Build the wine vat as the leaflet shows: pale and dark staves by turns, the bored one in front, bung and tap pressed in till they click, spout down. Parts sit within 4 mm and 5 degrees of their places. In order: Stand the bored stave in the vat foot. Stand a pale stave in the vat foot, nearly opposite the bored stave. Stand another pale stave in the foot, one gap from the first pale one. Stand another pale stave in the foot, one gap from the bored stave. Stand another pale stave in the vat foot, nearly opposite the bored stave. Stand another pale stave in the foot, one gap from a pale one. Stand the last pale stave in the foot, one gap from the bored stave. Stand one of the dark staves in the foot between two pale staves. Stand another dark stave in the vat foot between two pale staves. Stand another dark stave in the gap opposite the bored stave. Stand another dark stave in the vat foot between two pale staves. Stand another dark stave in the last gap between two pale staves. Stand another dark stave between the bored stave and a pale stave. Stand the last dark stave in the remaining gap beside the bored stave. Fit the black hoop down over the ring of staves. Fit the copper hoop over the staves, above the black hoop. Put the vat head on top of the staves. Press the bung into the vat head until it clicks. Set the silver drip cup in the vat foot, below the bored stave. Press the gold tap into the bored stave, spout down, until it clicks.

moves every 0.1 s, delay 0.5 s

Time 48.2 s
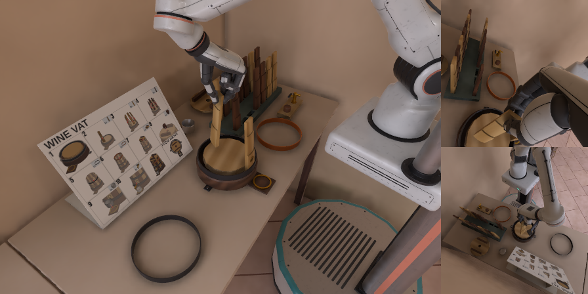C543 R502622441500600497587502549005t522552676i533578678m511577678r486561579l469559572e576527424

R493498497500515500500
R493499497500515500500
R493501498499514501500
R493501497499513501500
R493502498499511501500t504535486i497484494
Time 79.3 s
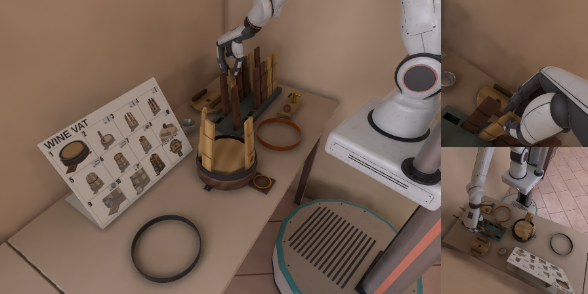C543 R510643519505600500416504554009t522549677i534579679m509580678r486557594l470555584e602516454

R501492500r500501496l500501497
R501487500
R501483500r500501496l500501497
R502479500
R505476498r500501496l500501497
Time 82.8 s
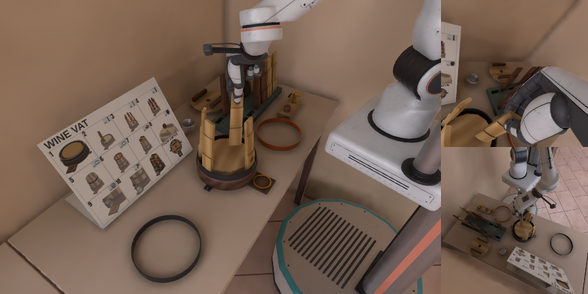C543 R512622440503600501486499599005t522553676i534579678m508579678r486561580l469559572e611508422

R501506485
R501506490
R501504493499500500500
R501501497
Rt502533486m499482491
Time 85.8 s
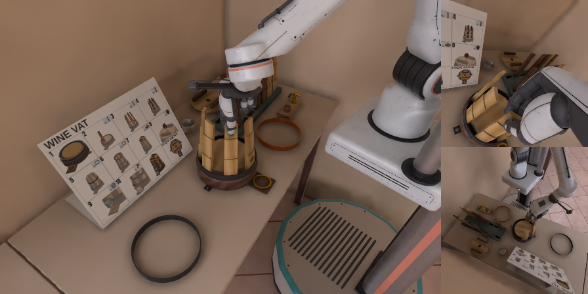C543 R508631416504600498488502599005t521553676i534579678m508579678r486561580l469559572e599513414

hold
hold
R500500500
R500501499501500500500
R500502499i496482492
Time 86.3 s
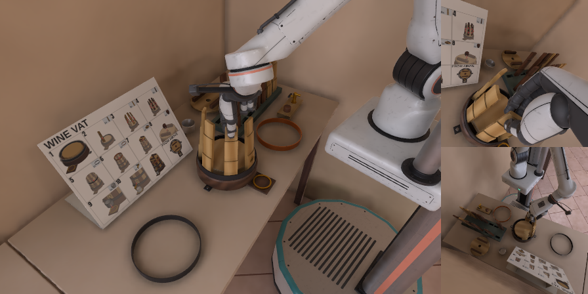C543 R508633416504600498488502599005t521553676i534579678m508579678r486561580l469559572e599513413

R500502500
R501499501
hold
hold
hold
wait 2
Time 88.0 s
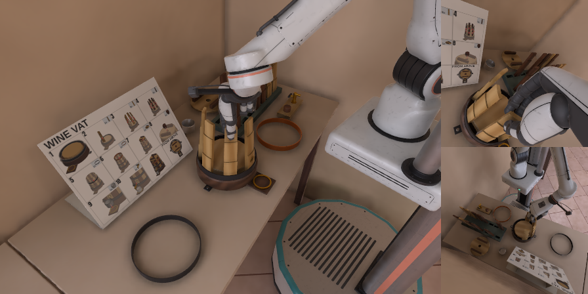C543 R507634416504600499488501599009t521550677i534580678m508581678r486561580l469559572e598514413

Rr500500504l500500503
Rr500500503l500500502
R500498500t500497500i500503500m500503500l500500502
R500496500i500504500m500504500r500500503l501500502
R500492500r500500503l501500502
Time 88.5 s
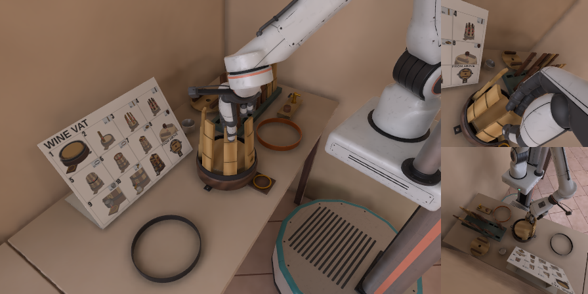C543 R507634416504600499488501599027t521541677i534590678m508590678r486557585l470556577e598514413

R500488500r500500503l500500503
R500484501r500500503
R500482501l500500502
R501483501r500500501
R502485501
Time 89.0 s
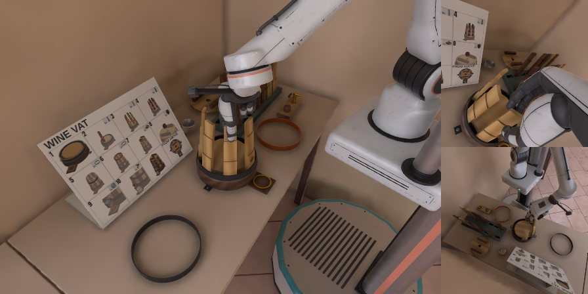C543 R507633416505600499488501599033t521539677i534594678m509594678r486557590l470556581e598514413

R502488501
R501491501
R501494500
hold
hold
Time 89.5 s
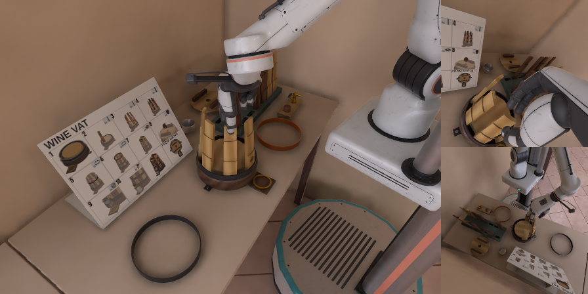C543 R507625416504600499488501599035t521538677i534595678m509595678r486557594l470556585e601512414

R501502501
R502506501
R501511502500501501500
R500514502
R501516502
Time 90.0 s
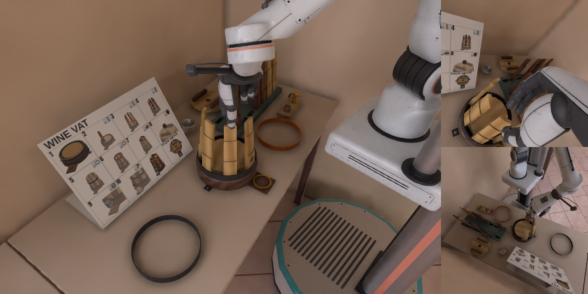C543 R507621416504600499488501599035t521538677i534595678m509595678r486557594l470556585e603511415

R502517502499500500500
R502515502499500501500
R501511502
R502508501
R502505500
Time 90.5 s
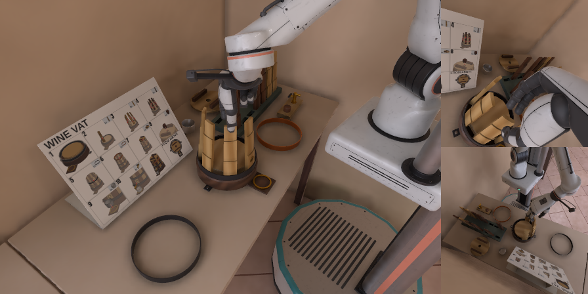C543 R507626417504600499489501599035t521538677i534595678m509595678r486557594l470556585e601512414

R501502499
R501500500
hold
hold
Rt501503500i500497500m500497500
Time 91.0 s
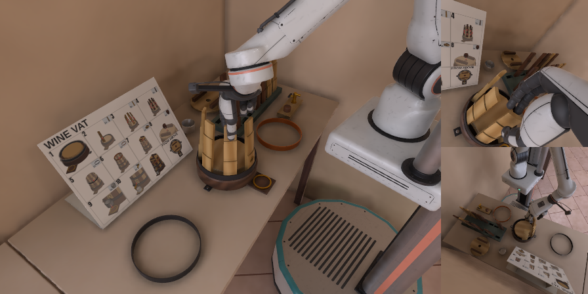C543 R507633417503600498489502599035t521538677i534595678m509595678r486557594l470556585e599513414

Rt501505500i500495500m500495500
Rt500505500m500495500
Rt500505500i500495500m500495500
Rt500504500i500495500m500495500
Rt500504500i500495500m500495500
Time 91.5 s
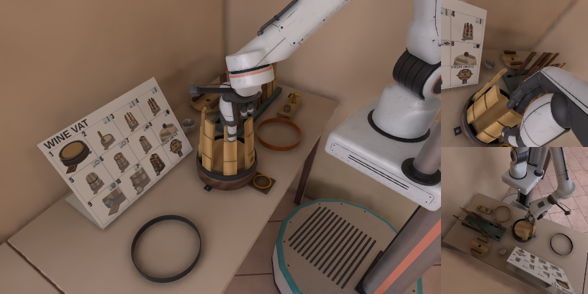C543 R508634417503600498489502599035t521538677i534595678m509595678r486557594l470556585e598513413

Rt500504500i500495500m500495500
Rt500504500i500495500m500495500
Rt500505500i500495500m500495500
Rt500505500i500495500m500495500
Rt499500500i500495500m500498500
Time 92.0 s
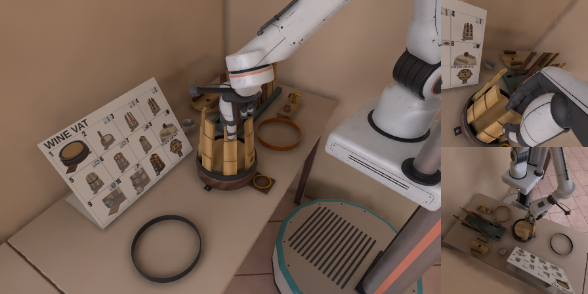C543 R508634417503600498489502599020t522546677i534587678m509587678r486557594l470556585e598513413

Rt500506498i499497499m500497498r500500499
Rt502521492i498492496m499491495r500500496l500500497
Rt504534487i497487494m499486493l501500496
Rt504536485i497484493m499484492r500500496l501501496
Rt504534486r500500496l501501496
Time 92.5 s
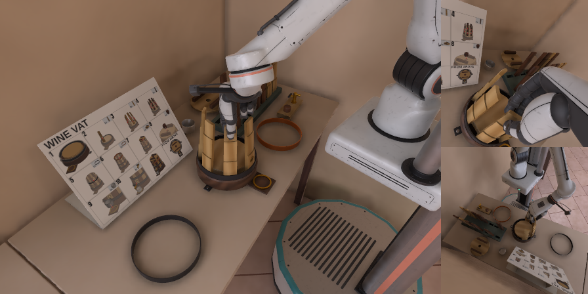C543 R508634417503600498489502599009t522550677i534580679m509581679r486557594l470556585e598513413

Rr500500496
Rr500501496l500501497
Rr500501496l500501497
hold
R502498500r499501496l500501497
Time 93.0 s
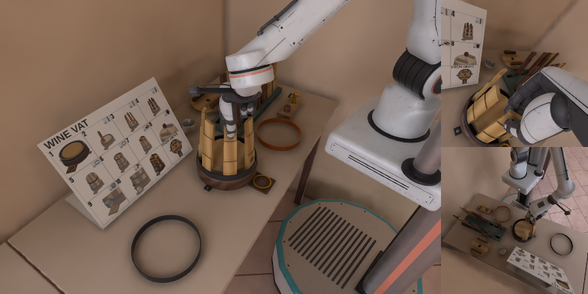C543 R508634417503600498489502599005t522553676i534579678m509580678r486557589l470556581e598513413

R502498499501500500500
R502498498502500500500r499501497l500501497
R502498498502500500500
Rm498483492r500502498
hold
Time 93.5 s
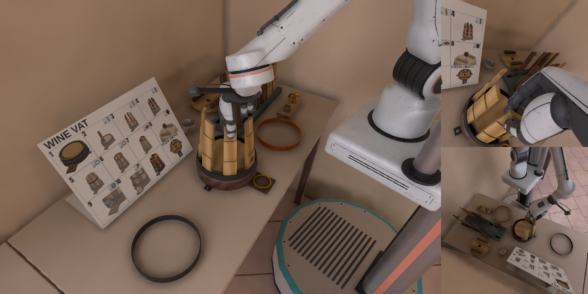C543 R508634417503600498489502599005t522553676i534579678m510580678r486558584l470558576e598513413

hold
R501499500
R501500499501500500500
R501500498502500500500
R501501499
R501501500501500500500
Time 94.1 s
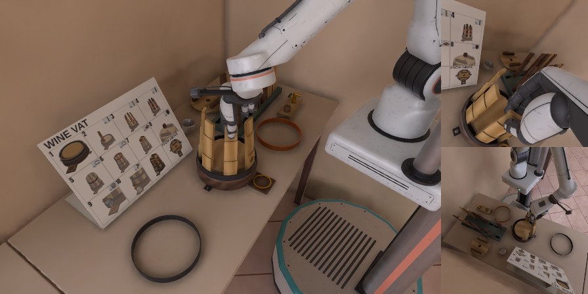C543 R508633416503600501489499599005t522553676i534579678m509580678r486560580l469559572e598514413

R501502501
R501502500
R501499501
hold
hold
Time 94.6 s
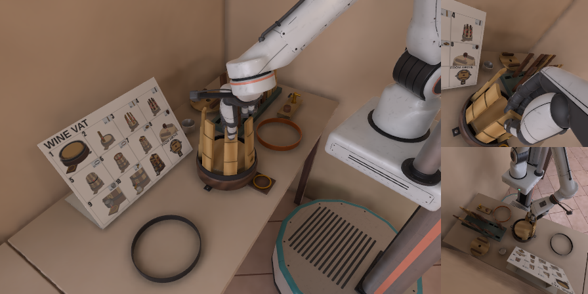C543 R508634416503600503489498599005t522553676i534579678m509580678r486560579l469559572e598514412

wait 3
Rt503527489i496487495m499486493
Rt501511497i499495499m499495498
R502499500t500499500i501500500m500501500
Rt500499500i501501500
Rt500499500i500502500m500502500
Rt500499500i500502500m500502500
Rt500495500i500505500m500505500r500499501l500499501
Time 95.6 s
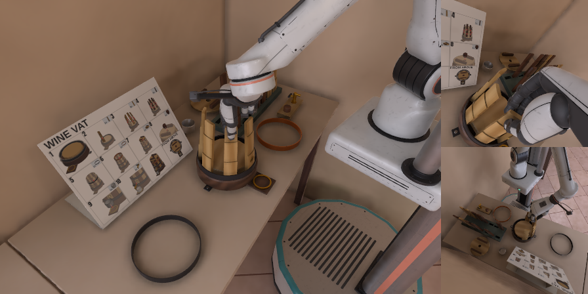C543 R508634416503600503489497599005t522553676i534579678m510580678r486560579l469559572e597514412

Rt500489500i499509500m500509500r500500505l500499504
Rt500492500r500498505l500498504
Ri499505500r500498510l501497508
Rl500499505
Ri500501500r500499506l501500504
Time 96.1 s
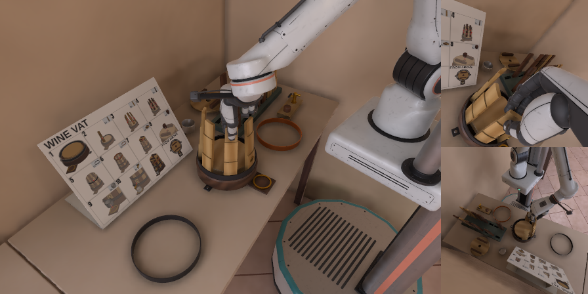C543 R508634416503600503489497599011t522550677i535582678m509583678r486560579l469559572e597514412

Rt500499500i500502500m500501500r500500503l501500502
R501497500t500497500i500504500m500504500r500500503l501500502
R501493500l500500502
R501488500l500500502
R501485501t500499500
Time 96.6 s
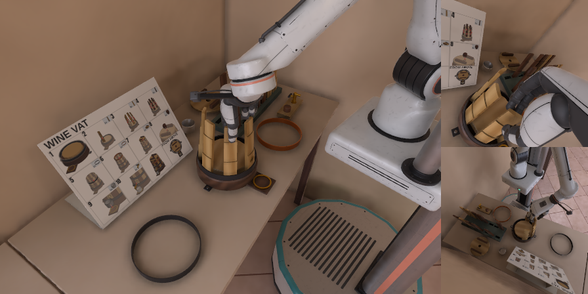C543 R508634416503600503489497599029t522541677i534591678m509592678r486557590l469556580e597514412

R501483500
R501483500
R501486499
R501488499
R500491500
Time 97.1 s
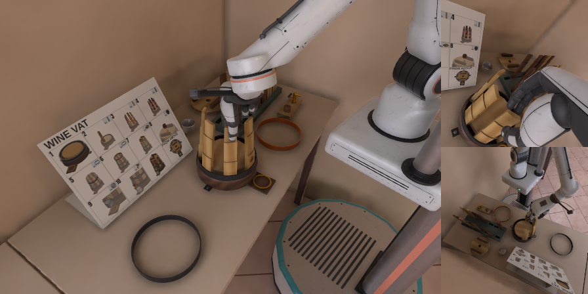C543 R508631415503600503489497599035t521538677i534595678m509595678r486557594l470556584e599514412

R500493501
R500496502
hold
hold
hold
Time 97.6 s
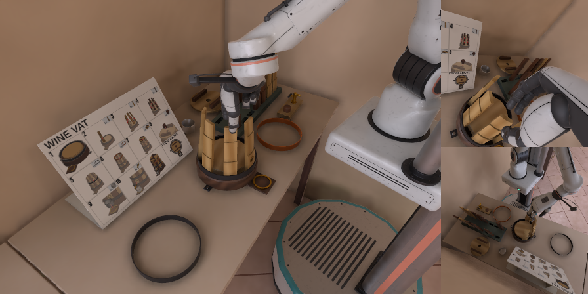C543 R508623415503600503489497599036t521538677i534595678m509595678r486557594l470556584e602512413

hold
R500500502
R498500505500499501500
R496500508500498501500
R494500511500497501500
R492501514500496501500
R490501518500496501500
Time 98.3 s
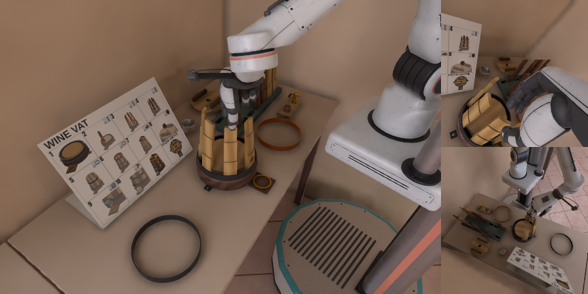C543 R508622415503600503489497599036t521538677i534595678m509595678r486557594l470556584e602512414

R489501521500495502500
R487501524500494502500
R487502526500493502500
R486502529500493503500
R486501531500492503500
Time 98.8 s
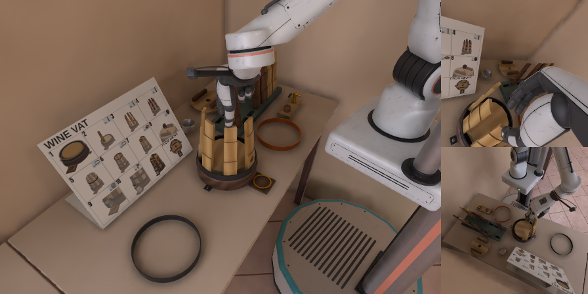C543 R505622420502600503485497599036t521538677i534595678m509595678r486557594l470556584e602512415

R486501533501491503500
R487501536501491504500
R488501537501491504500
R489501539501489504500
R491502539501489504500
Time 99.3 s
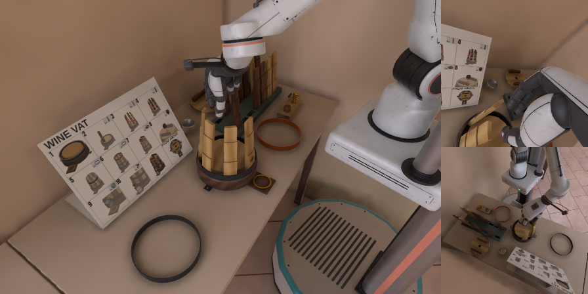C543 R497624433500600503474497596036t521538677i534595678m509595678r486557594l470556584e602511419

R494501540502489504500
R496500540502488504500
R499500539502488504500
R502500539502488504500
R504500537502487504500
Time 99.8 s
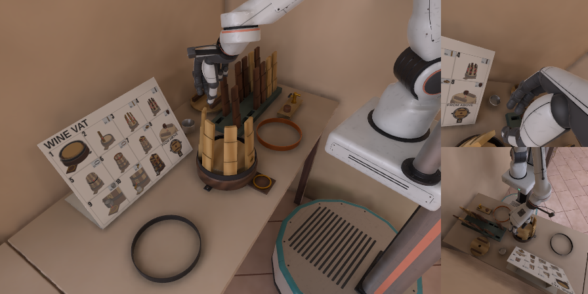C543 R489625452495600503456495590036t521538677i534595678m509596678r486557594l470556584e602511425

R507499537502487505500
R510498536503488505500
R512496536503488505500
R515494536503489505500
R517492537503489505500
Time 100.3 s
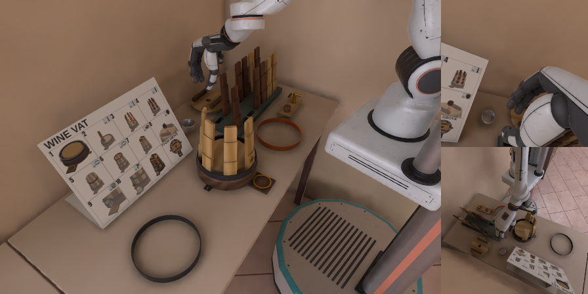C543 R486626472489599503438491578036t521538677i534595678m509596678r486557594l470556584e605510432

R519490536503490504500
R521488536502492503500
R524488536502494502500
R527491535501496500500
R528494532500497498500
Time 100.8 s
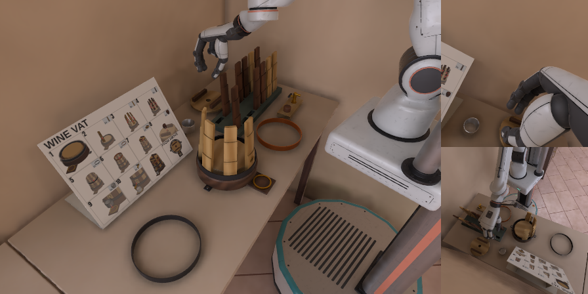C543 R490626492481598504422483560036t521538677i534595678m509596678r486557594l470556584e609509439

R529495529500499497500
R529497527500500496500
R530498525499500495500
R530499523499501494500
R531499522499501494500
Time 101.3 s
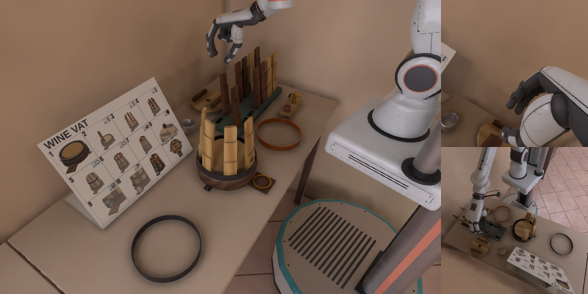C543 R502621511476597504415477547036t521538677i534595678m509596678r486557594l470556584e614509444

R532500521499502493500
R532501520499502493500
R531500518500502493500
R530500515500502494500
R528500514500503494500
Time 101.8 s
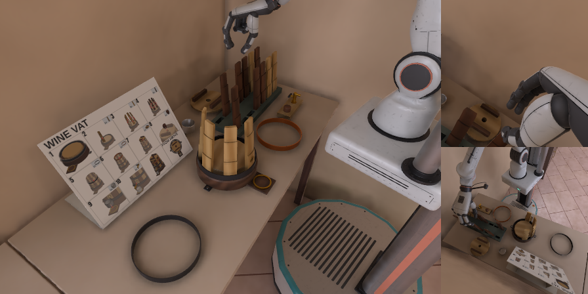C543 R518620526483599502413484546036t521538677i534595678m509596678r486557594l470556584e618509447

R526500512500503494500
R523500511500502494500
R520500509500502495500
R516500507500502496500
R512499504500501497500
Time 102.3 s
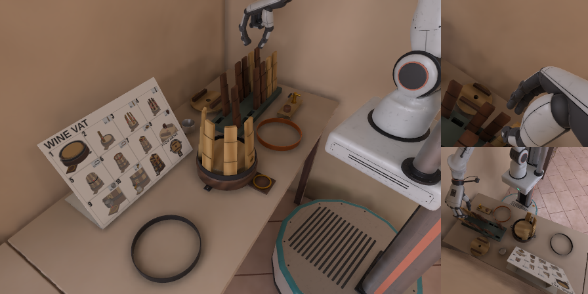C543 R535621536494600501413495549036t521538677i534595678m509596678r486557594l470556584e620509449

R509499503500501498500
R505499502
R502499500500500499500
hold
hold
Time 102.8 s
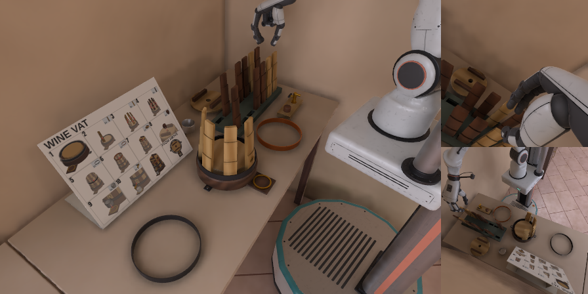C543 R547621542503600500415503553036t521538677i534595678m509596678r486557594l470556584e622509450

hold
hold
hold
R501500499
hold
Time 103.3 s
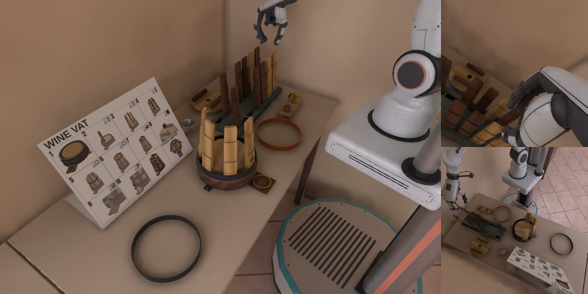C543 R550621543505600500416505554036t521538677i534595678m509596678r486557594l470556584e622509450

R501499499
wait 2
R500503499
R501508499
R502515499
R502519499
R502524499
R502526499
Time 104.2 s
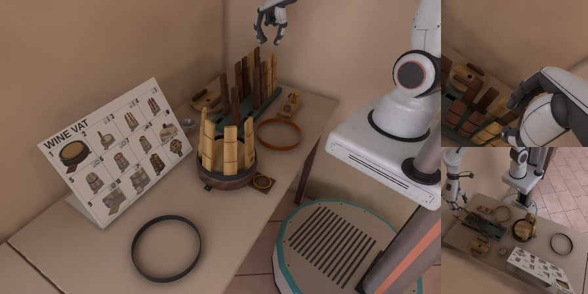C543 R549621543505600500416505554036t521538677i534595678m509596678r486557594l470556584e622509450

R503526499
R502522500
R502518499
R502514498
R502510498
